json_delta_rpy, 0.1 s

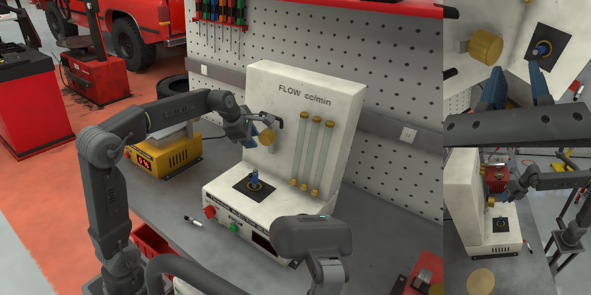R 447 -75 331, 55 -15 -82, -76 -48 -43, 32. Camera -199 -551 815, 62 57 -54, 68 -73 0

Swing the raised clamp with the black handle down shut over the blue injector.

{"arm": {"position": {"x": 3.2, "y": -1.3, "z": 10.1}, "rotation": {"roll": 3.1, "pitch": -0.9, "yaw": -2.6}, "grip": 0.33}}
